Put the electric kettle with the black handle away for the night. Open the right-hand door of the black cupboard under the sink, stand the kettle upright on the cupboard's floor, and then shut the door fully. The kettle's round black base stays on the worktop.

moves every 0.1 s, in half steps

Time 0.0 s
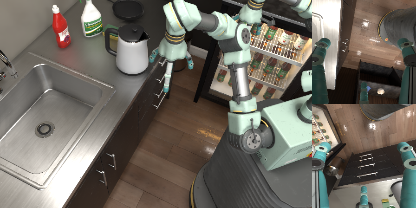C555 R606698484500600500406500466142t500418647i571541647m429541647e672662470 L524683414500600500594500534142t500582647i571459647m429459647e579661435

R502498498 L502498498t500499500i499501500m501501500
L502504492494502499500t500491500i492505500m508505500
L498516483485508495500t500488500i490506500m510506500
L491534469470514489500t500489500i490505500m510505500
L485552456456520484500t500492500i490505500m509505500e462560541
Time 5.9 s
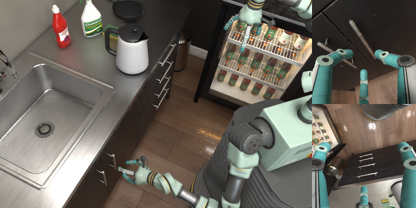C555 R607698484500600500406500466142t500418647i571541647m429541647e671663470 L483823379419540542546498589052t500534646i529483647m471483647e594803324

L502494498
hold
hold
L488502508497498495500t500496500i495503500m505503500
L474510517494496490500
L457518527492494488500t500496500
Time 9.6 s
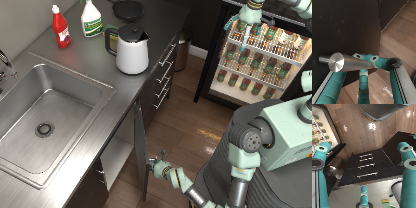C555 R606698484500600500406500466142t500418647i571541647m429541647e671663470 L516831389456571554575497566000t500514645i505505643m498498644e596793311

R505496497
L512498492500504500500
hold
L502498490
hold
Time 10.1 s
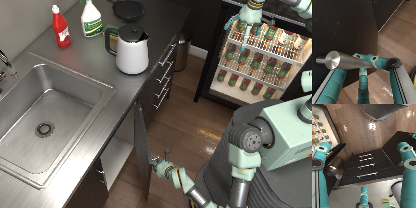C555 R607698484500600500406500466142t500418647i571541647m429541647e672662470 L520831390459572556578496562000t500513645i505505643m499497643e597792309

Lt500484492i483503488m512510488
L503496486500500500500t500496498i499497499m498502499
R503498497 L505496485502498502500t500506501i510491503m487496503
L510496482503498503500t500516500i517486503m480492503
L513496480503498505500t500521500i521484503m477490503
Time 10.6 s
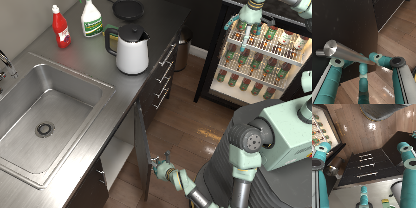C555 R607698484500600500406500466142t500418647i571541647m429541647e672663470 L521831388458571557578496563022t500525646i515495645m486491645e598791308

L512494484505498505500t500519499i515487501
L509496488t500506500i508492501
R502498500 L508496490503502503500t500496500i503495500
L511496488504506501500
L517494479502508500500
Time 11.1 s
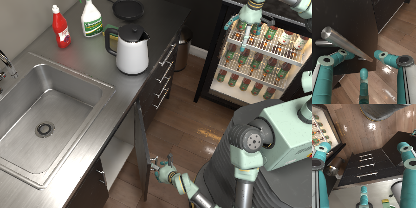C555 R606698484500600500406500466142t500418647i571541647m429541647e671663470 L523830385457568559579496562046t500532646i527485646m473485647e602788306

L523492468502510500500
L532490460500510502500
L535488454502512500500
R504498499 L535488446508514500500e518430449
L525488436515516499500e510422447
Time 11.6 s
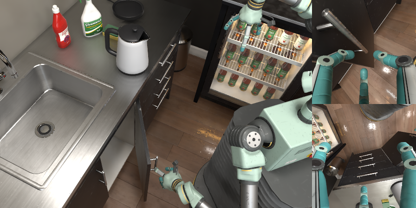C555 R607698484500600500406500466142t500418647i571541647m429541647e671663470 L529829377462567564584495555046t500531646i527484646m473485647e605778297

L501486424519518498500e492426453
L475482419521518499500e482452469
L443478426518518502500e469492493
L419474441518520504500e454530514
L402470462515522507500e431554532
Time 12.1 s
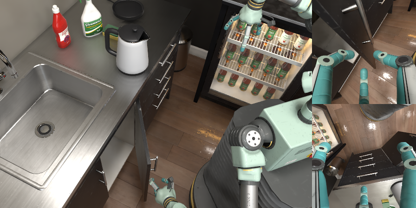C555 R607698484500600500406500466142t500418647i571541647m429541647e671663470 L521825363472558576590489542046t500531646i527484646m473485647e602770292

L394468478512522509500e411556540
L395466503512524511500e393542538
L401464529510526512500
L416464553510528510500
L433464569510528510500
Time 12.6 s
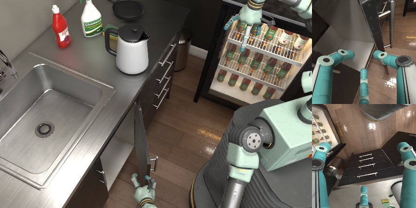C555 R606698484500600500406500466142t500418647i571541647m429541647e672663470 L501819367483550585597493524046t500531646i527484646m473485647e581778299

L471468575510528508500
L508472576511526507500
L539476574511524505500
L553478573511522505500
L564484570511520505500
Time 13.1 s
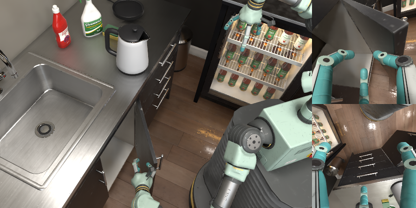C555 R607698484500600500406500466142t500418647i571541647m429541647e672663470 L504814382496543590600496506046t500531646i527484646m473485647e571780304

L572490561509516504500e528528512
L580494555508512502500e539528511
L583496549508510502500
L583496549508510502500
L583496551508508502500
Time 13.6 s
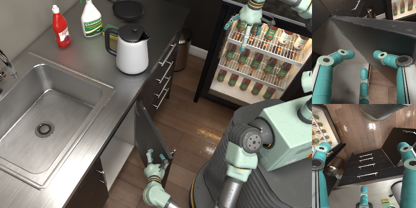C555 R607698484500600500406500466142t500418647i571541647m429541647e672663470 L520813394504538593600497497046t500531646i527484646m473485647e579785306

L580496555507508504500
L577498558505506503500
L574498562505506503500e541532526
L572498563506504501500
L568496564508504502500e531528525
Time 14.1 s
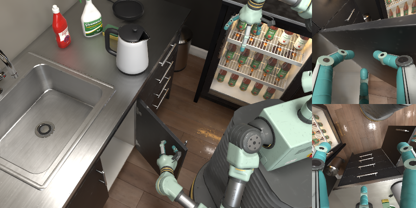C555 R607698484500600500406500466142t500418647i571541647m429541647e672662470 L535813406507534594600499493046t500531646i527484646m473485647e588791309

L559496565
L550496558506502501500
L542496550
L532496538504500501500
L524496528
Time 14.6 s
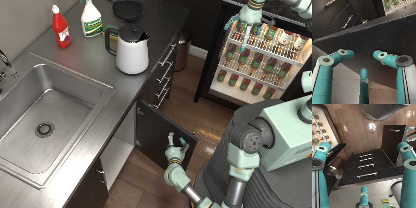C555 R607698484500600500406500466142t500418647i571541647m429541647e671663470 L545813417507531595600500492046t500531646i527484646m473485647e592795314

L515496516
hold
hold
L502498500
hold
hold
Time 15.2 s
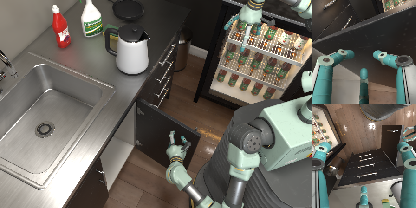C555 R607698484500600500406500466142t500418647i571541647m429541647e671663470 L546813419507530595600501492046t500531646i527484646m473485647e593796315

hold
L494478501502500500500t500503501i503499501m497498500
L485456505504500501500t500508501i507496501m493496500
L471426510508500502500t500508500e452492495
L460406514510500502500e437490498
L453388518512500503500e422486499
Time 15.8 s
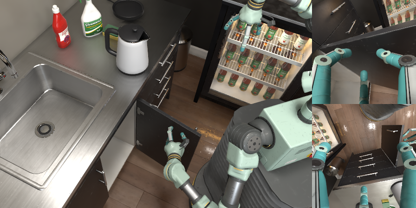C555 R607698484500600500406500466142t500418647i571541647m429541647e671663470 L542803420507527596600501492061t500539647i533481647m467481647e587795314

L451376520512498503500e412480501
L452370524514498503500e406476506
L453368526516498503500e405476512
L454368531518500504500e404474517
L454370531518500504500e403472523
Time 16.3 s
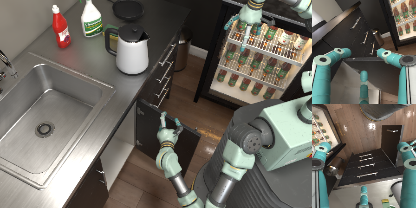C555 R607698484500600500406500466142t500418647i571541647m429541647e672663470 L531778425506519598600504493062t500539646i534481647m466481647e568790315

L452368532518500502500e403470530
L450370532518500502500
L445372533518500502500
L442376532518500502500
L433380534518498502500
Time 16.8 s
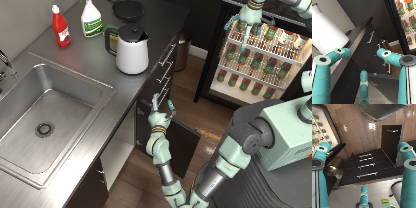C555 R607698484500600500406500466142t500418647i571541647m429541647e672662470 L520752432506507600600506493062t500539646i534481647m466481647e548782321

L427386535518498502500
L416394537516496502500
L405404538514496501500e421456562
L395418540513494499500
L386432540511494498500
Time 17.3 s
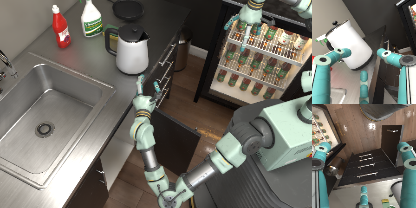C555 R607698484500600500406500466142t500418647i571541647m429541647e672662470 L502731440505496600600507496062t500539646i534481647m466481647e530772333

L379446538509494498500
L374458540504492499500
L372468539502492498500
L372474541498490498500
L376480542497490497500
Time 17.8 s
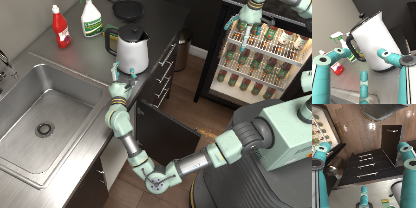C555 R606698484500600500406500466142t500418647i571541647m429541647e672662470 L476722449500493600600505500062t500539646i534481647m466481647e518761346

L380482543493488496500
L396484544491488496500
L414484544487488495500
L428486545487490495500
L441486552484490497500
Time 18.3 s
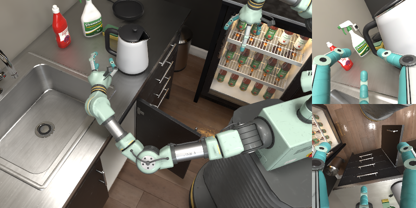C555 R606698484500600500406500466142t500418647i571541647m429541647e672662470 L454720459494499600600502506062t500539646i534480647m466481647e510746360

L454484568482492496500e487464612
L468480579482492496500
L480478580483494494500
L489480565486494497500
L497486540490496498500
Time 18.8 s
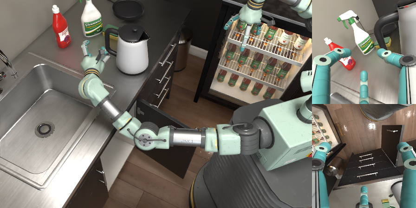C555 R606698484500600500406500466142t500418647i571541647m429541647e672662470 L445717473489511599599500511062t500539646i534480647m466481647e508737380

hold
hold
hold
hold
hold
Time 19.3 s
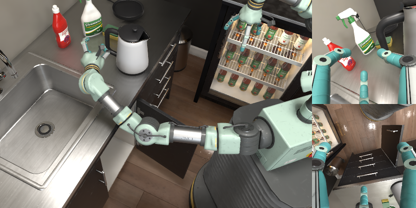C555 R606698484500600500406500466142t500418647i571541647m429541647e672662470 L445717475488513598599500512062t500539646i534480647m466481647e508736383

hold
L506496499
L507496497
hold
hold
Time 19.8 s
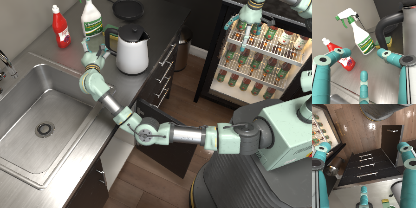C555 R607698484500600500406500466142t500418647i571541647m429541647e672662470 L446717475488513598599500512062t500539646i534480647m466481647e508736382

L505494497
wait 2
L507496504t500502500i502499499m498499499
L510498510t500510500i509495499m491494499
L514498520t500518500i516491500m483490500
L515500524t500522500i519489500m480489500
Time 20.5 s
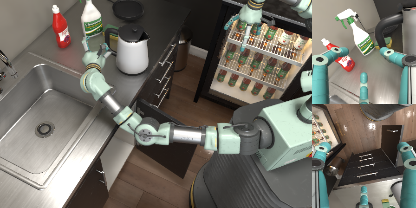C555 R606698484500600500406500466142t500418647i571541647m429541647e672662470 L446717477488513598599500512080t500549647i541476647m459476647e508736383

L516500530m486492500
L517500533
L516500536502500500500
L514502538
L513504542
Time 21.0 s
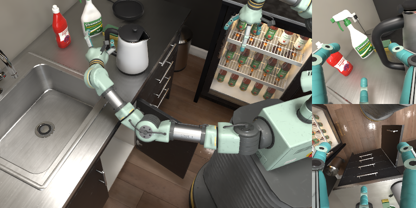C555 R607698484500600500406500466142t500418647i571541647m429541647e672662470 L449718484488512599599500512111t500564647i555468647m445468647e509737387

L509502543500502500500
L506502544
L503500542
L500502539
L496500536
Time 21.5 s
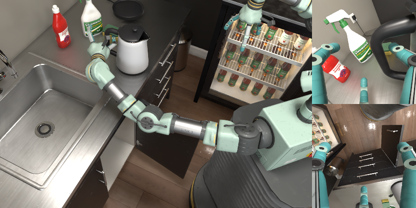C555 R607698484500600500406500466142t500418647i571541647m429541647e672662470 L449719493489512599599500511111t500564647i555468647m445468647e511735397

L497500530
L499500524
L500498516
L502498511
hold
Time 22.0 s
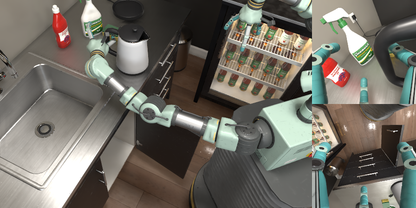C555 R607698484500600500406500466142t500418647i571541647m429541647e672662470 L448719498489512599599500511111t500564647i555468647m445468647e513730404

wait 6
L505494495
hold
hold
hold
L508498500t500493500i496502500m504502500
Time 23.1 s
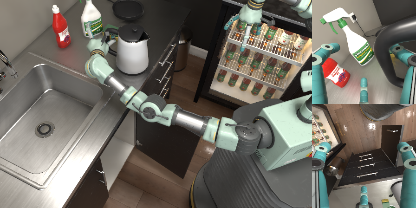C555 R607698484500600500406500466142t500418647i571541647m429541647e672662470 L448719499489512599599500511111t500564647i555468647m445468647e513729405

L512500503500502500500t500492500
L511500505t500494500i496503500m504503500
L511498505i496503500m504503500
Li496503500m504503500
L508496500498502502500i495502500m505502500
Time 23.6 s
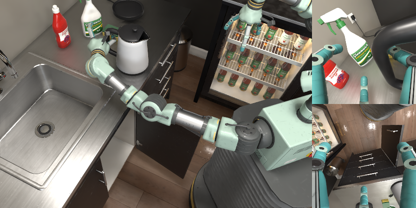C555 R607698484500600500406500466142t500418647i571541647m429541647e672662470 L448720500490513599599500510097t500557647i549472646m451472647e513729406

L508496500t500498500i495502500m505502500
L510496502t500497500i495502500m505502500
L510498502500502500500t500496500i496503500m504503500
L510498502t500496500i496503500m504503500
L510496502i496503500m504503500
